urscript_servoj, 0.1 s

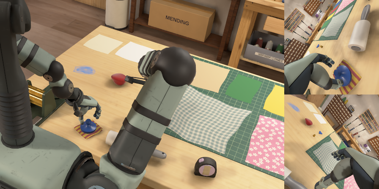R joints 150 11 27 109 30 -6 -2, 545 -138 207, 0 0 -100, 100 0 0, 81, tips 13 -10 103, 18 89 104, 3 90 105, -11 90 102. L joints 119 28 43 116 31 21 -33, 501 102 55, 0 0 -100, -93 38 0, 48, tips 12 -9 104, 20 -70 105, 5 -70 105, -8 -34 55. Torso joints 767. Camera -358 -437 967, 73 29 -61, 43 -90 9
servoj([2.6112, 0.1989, 0.4797, 1.9049, 0.5196, -0.0981, -0.0393]) # right
rq_move(0) # right
set_thumb([0.013, -0.010, 0.103]) # right
set_index([0.018, 0.089, 0.104]) # right
set_middle([0.003, 0.090, 0.105]) # right
set_ring([-0.011, 0.090, 0.102]) # right
servoj([2.0774, 0.4902, 0.7556, 2.0228, 0.5432, 0.3750, -0.5836]) # left
rq_move(103) # left
set_thumb([0.012, -0.009, 0.104]) # left
set_index([0.020, -0.070, 0.105]) # left
set_middle([0.005, -0.070, 0.105]) # left
set_ring([-0.008, -0.034, 0.055]) # left
set_torso([0.767])

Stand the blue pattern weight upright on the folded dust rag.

servoj([2.6103, 0.1984, 0.4801, 1.9059, 0.5198, -0.0959, -0.0384]) # right
servoj([2.1821, 0.5411, 0.7841, 2.0660, 0.6099, 0.2927, -0.5634]) # left
rq_move(60) # left
set_thumb([0.012, -0.002, 0.104]) # left
set_index([0.020, -0.076, 0.105]) # left
set_middle([0.005, -0.076, 0.105]) # left
set_ring([-0.008, -0.034, 0.056]) # left
set_torso([0.768])
